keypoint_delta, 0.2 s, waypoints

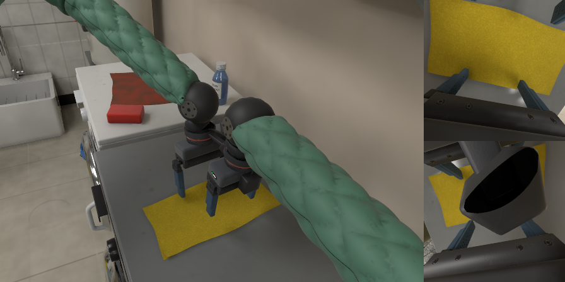R 56 487 475, -7 99 12, 85 0 52, 90. L -4 530 573, 7 99 -12, -86 0 -52, 108. Camera 560, 2 58 82, 100 -3 0

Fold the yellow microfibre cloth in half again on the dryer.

R500500500 L496510506500500500500499500
